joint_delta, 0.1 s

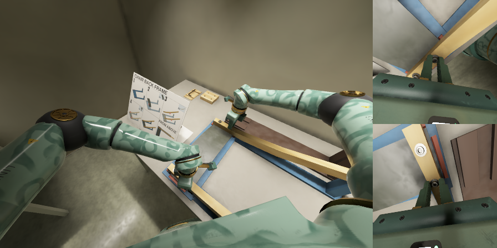R joints 80 52 -99 77 -118 80 -24, 510 -379 70, 0 -1 -100, 46 -89 1, 19. L joints 87 -4 -116 102 -127 80 -25, 288 -62 67, 0 0 -100, -91 41 0, 12. Torso joints 372. Base. Head -14 49. Camera 130 -20 606, 64 -16 -75, -25 -97 0

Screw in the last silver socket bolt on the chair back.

R518499471502519483211500 L500500500501501501499497 B500500500 E500500
